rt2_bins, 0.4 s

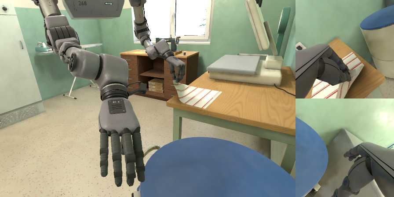R 732 -115 873, 22 -13 -97, 97 -11 23, 96, tips 15 -12 123, 26 105 124, 5 106 125, -16 106 122, -40 102 103. L 253 350 859, 20 -6 -98, -93 -34 -17, 0, tips 15 -39 126, 21 -51 126, 5 -49 127, -11 -47 122, -28 -48 109. Base. Camera 1012 -196 1136, -83 40 -38, 44 90 -4

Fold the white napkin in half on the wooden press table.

0 128 128 128 128 128 128 0 128 128 128 128 128 128 128 128 128 128 128 128 128 128 128 153 147 147 100 175 122 255 128 128 128 128 128 128 128 128 128 128 128 128 128 128 128 128 128 128
